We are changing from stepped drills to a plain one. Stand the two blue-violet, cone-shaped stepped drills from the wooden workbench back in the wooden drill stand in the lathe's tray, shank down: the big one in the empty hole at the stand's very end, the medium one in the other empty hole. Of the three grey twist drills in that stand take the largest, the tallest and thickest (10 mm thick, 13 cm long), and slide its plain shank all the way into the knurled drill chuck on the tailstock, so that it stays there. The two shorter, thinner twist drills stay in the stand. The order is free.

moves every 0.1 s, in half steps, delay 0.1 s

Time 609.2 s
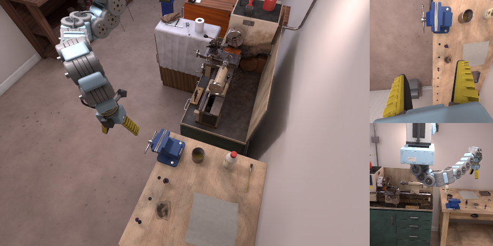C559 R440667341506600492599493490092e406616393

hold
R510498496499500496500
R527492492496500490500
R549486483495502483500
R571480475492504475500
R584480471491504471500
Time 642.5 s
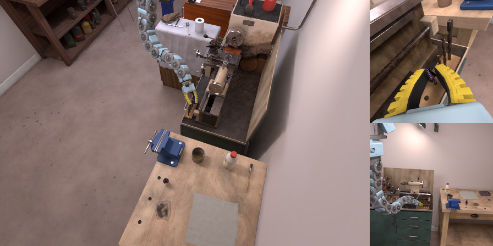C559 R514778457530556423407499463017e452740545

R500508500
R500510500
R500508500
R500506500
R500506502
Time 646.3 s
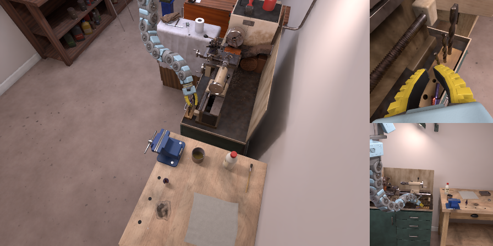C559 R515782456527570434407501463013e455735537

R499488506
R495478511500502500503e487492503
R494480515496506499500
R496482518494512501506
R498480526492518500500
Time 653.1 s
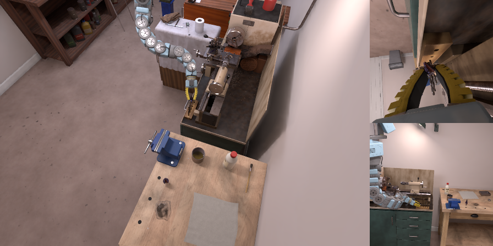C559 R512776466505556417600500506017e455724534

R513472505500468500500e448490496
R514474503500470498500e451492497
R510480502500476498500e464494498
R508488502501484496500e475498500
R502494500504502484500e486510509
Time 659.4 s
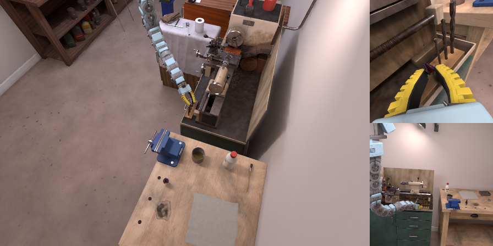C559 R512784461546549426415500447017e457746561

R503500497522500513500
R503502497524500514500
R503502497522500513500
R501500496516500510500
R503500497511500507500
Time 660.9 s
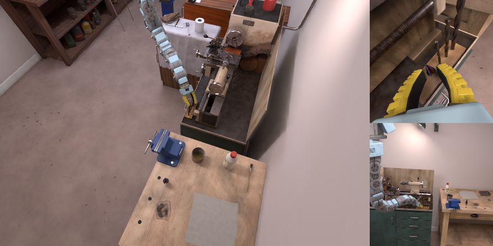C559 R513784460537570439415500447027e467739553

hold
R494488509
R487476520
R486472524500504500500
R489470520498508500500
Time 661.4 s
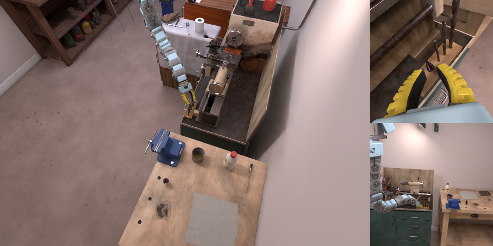C559 R511781463537570439415500448027e466739555

R493466515496518499500
R492468508494528501503
R496466507494532501500
R495464505494534501500
R496466499492534498500
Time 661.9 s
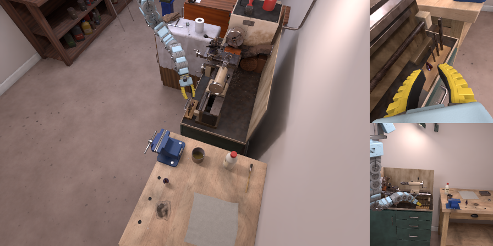C559 R508770467521567428404499471031e477734567

R499468494492534498500
R503470488494534501500
R506472481494534501500
R508474475492534500500
R509474469492534500500
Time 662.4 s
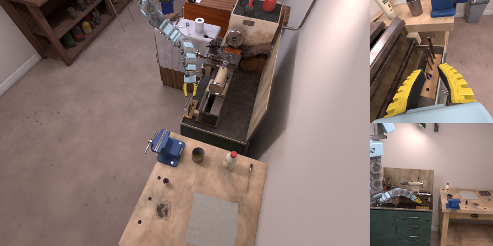C559 R509763463499562422400499500031e488728568

R508482473494530499500
R508480473494526499500
R504488482498520500500
R505490489499514498500
R501496494
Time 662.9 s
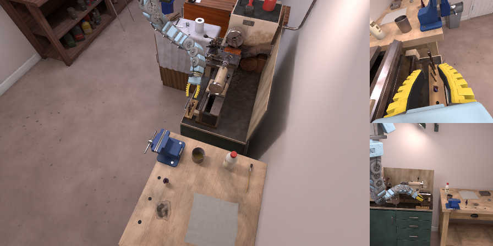C559 R511758456479557421403500526031e496726557

hold
hold
hold
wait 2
R498508491500500500497
R494520480500500500495
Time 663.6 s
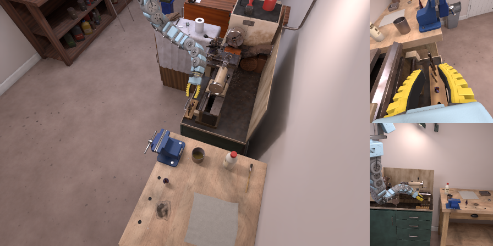C559 R511758456479558421404500526031e496726556

R489532467
R487538458500500500497
R488536454
R491534457
R490528463
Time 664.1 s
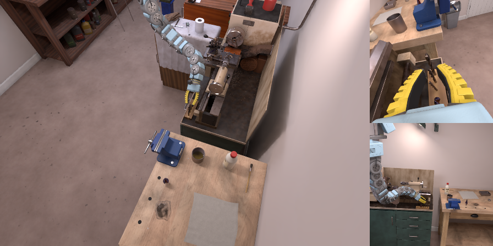C559 R508768446477557421404499527025e493729544

R492524472
R493518476
R497512477
R499506487
R500502498
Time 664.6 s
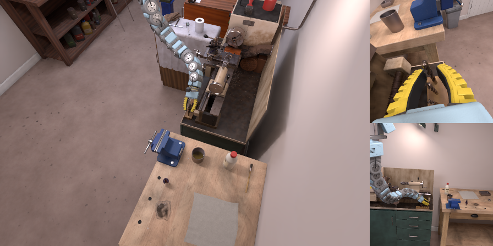C559 R506773438477557421404500527025e491729538

hold
hold
R500500498500500500481
hold
hold
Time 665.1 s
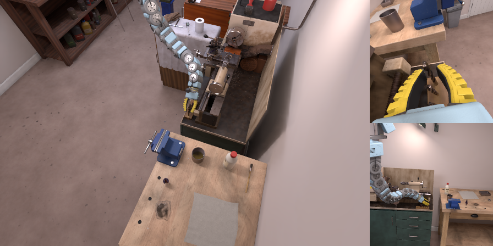C559 R506774438478558421404500527022e491729538

hold
hold
hold
R500498502500500500497
R500486502500500500505
R500470500
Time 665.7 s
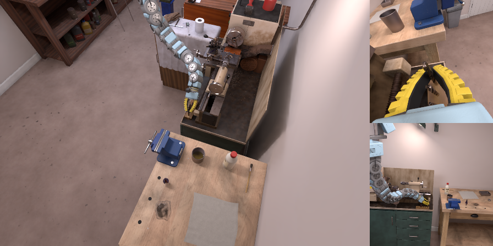C559 R506773438478558421404500527007e491729538

R500462498
R500456498
R500438498
R500424500e521468509
R500418498e523464507
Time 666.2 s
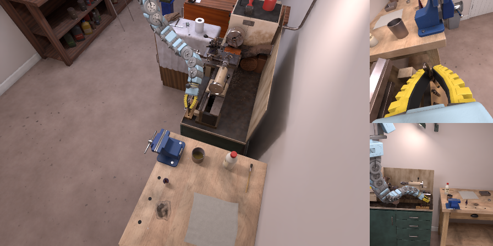C559 R506759438479558421403500526007e494723541

R500420498e522466503
R500436498e516472500
R500458498e511480498
R502480500e506490499
Re504498501
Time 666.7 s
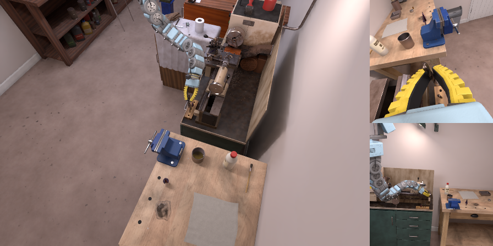C559 R506743438478558421404500527007e498717541

hold
hold
R500490500499494504500
R500482500500488508500
R501470502499482512500
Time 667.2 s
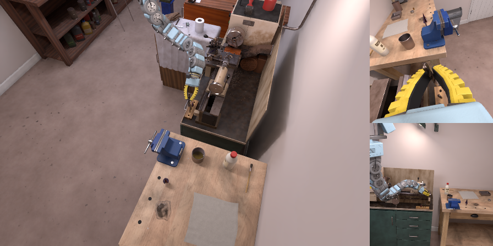C559 R506741438480557421403498523007e498716542

R501460502498478516500
R501456504500474518500
R503456505499472520500
R501454504499472520500
R503454505499470520500
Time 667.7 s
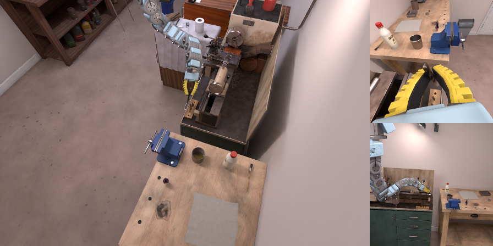C559 R507729439491555417402482499007e497713545

R503452505499470520500e500478508
R504456507499472520500e503478507
R506458510499472520500
R507458512499470520500
R511462513499470520500
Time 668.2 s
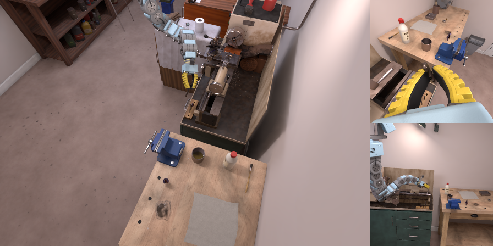C559 R508717442505554416411464472007e497708547

R512462517497472520500
R515466524499474524500
R520466529498474526500
R523466534496476526500
R526472539496478526500
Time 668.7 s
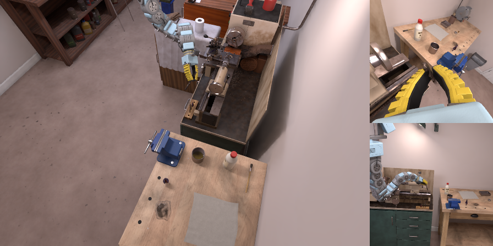C559 R512706449515554417432445451007e496706548

R528478546496478528500
R530478548496478528500
R533482553498478528500
R535484553496476528500e508498520
R535486553496476528500e513494525
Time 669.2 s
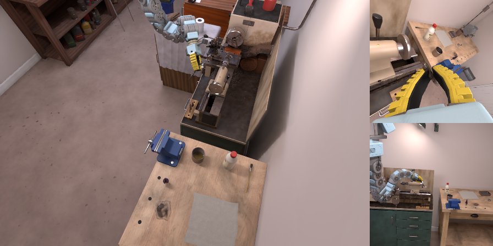C559 R520700463519555419461428442007e497706553

R535486553496478526500e523488534
R533484551496478526500e533482545
R535488551496478528500e538478550
R537492552496478528500e537478554
R537494552496478528500e534478557
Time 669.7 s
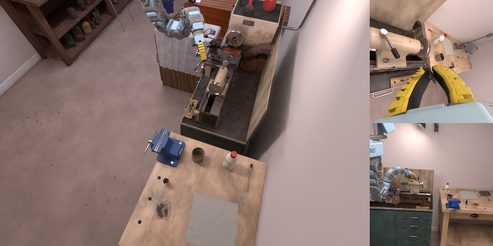C559 R529696476523556421491420440007e503703563

R541494555496478528500e533476561
R546494558496478528500e534472565
R553498564496476526500e530476566
R558500569496476526500e523486559
R560506571496478528500e522486563
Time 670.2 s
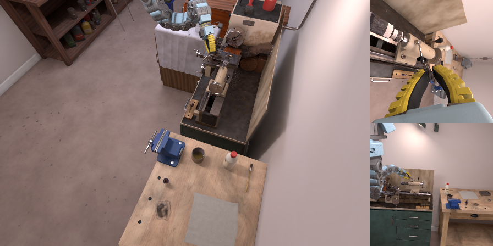C559 R543695494525560424529420447007e513696583

R564508570496476528500e519488560
R568512569496476526500e516496547
R567514567496476526500e516500539
R568514569496476526500
R566516569497476524500
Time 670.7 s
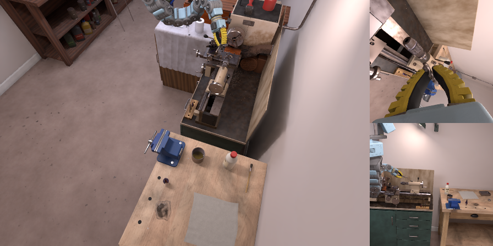C559 R561698514525563426560430460007e519695597

R563520564497476522500
R558528561497480522500
R548540552499488512500
R539550544
R526544529
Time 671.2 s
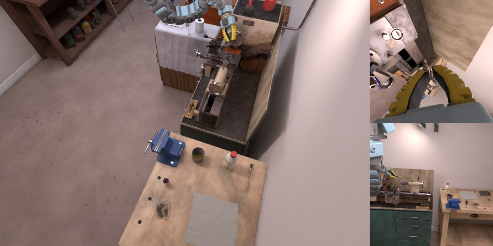C559 R576705530525565428576441473007e522696603

R516532518
R506516508
R501504502
hold
hold
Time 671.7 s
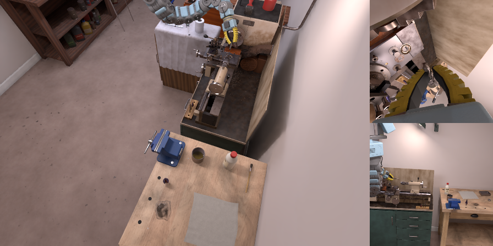C559 R580712535526565429576441473007e521699605

R499518496
R498534491502502500500
R496546489
R498548489502500499500
R498542491
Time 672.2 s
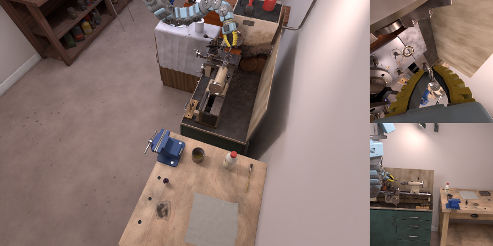C559 R580720533525566429576442472007e518704602

R499528494500500498500
R497516493
R496506489
hold
R499500498
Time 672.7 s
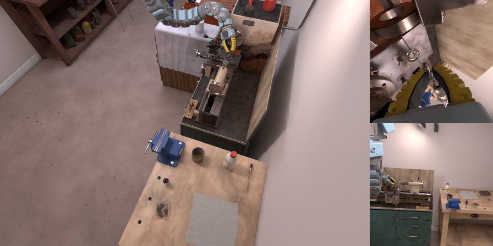C559 R579726530525566429575441471007e517707601

hold
hold
R498498500
R499498498
R499498496
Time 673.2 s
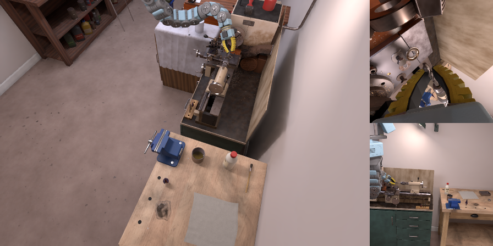C559 R579726530525566430575441471007e517707600

R497498493
R497500493
R497500493e500496502
hold
hold
